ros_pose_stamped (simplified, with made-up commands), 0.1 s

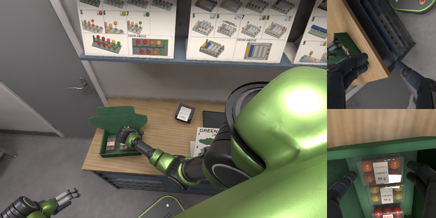R 548 -124 921, -2 1 -100, -84 54 2, 94, tips 0 -56 145, 12 55 146, -12 55 146. L 404 256 1035, 14 -56 -81, -5 82 -57, 50, tips 0 34 145, 12 -33 146, -12 -33 146. Base. Head -36 53. Camera 94 -43 1832, 49 -35 -80, -59 -81 0
right_pose: {position: {x: 0.5477, y: -0.1236, z: 0.9206}, orientation: {x: 0.479, y: -0.878, z: -0.010, w: 0.005}}
right_gripper: {position: 0.0940}
right_thumb: {thumb_x: 0.0000, thumb_y: -0.0562, thumb_z: 0.1452}
right_index: {index_x: 0.0115, index_y: 0.0548, index_z: 0.1465}
right_middle: {middle_x: -0.0115, middle_y: 0.0550, middle_z: 0.1461}
left_pose: {position: {x: 0.4044, y: 0.2558, z: 1.0351}, orientation: {x: -0.045, y: 0.952, z: -0.298, w: 0.058}}
left_gripper: {position: 0.0498}
left_thumb: {thumb_x: 0.0000, thumb_y: 0.0338, thumb_z: 0.1454}
left_index: {index_x: 0.0115, index_y: -0.0329, index_z: 0.1463}
left_middle: {middle_x: -0.0115, middle_y: -0.0333, middle_z: 0.1463}
base: {forward: 0.0000, left: 0.0000, turn_left: 0.000}
head: {pan: -0.628, tilt: 0.926}

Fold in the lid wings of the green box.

right_pose: {position: {x: 0.5472, y: -0.1235, z: 0.9722}, orientation: {x: 0.479, y: -0.878, z: -0.010, w: 0.005}}
right_gripper: {position: 0.0946}
right_thumb: {thumb_x: 0.0000, thumb_y: -0.0556, thumb_z: 0.1452}
right_index: {index_x: 0.0115, index_y: 0.0544, index_z: 0.1464}
right_middle: {middle_x: -0.0115, middle_y: 0.0545, middle_z: 0.1461}
left_pose: {position: {x: 0.4201, y: 0.2445, z: 1.0452}, orientation: {x: 0.048, y: 0.948, z: -0.305, w: 0.076}}
left_gripper: {position: 0.0502}
left_thumb: {thumb_x: 0.0000, thumb_y: 0.0340, thumb_z: 0.1454}
left_index: {index_x: 0.0115, index_y: -0.0335, index_z: 0.1462}
left_middle: {middle_x: -0.0115, middle_y: -0.0334, middle_z: 0.1462}
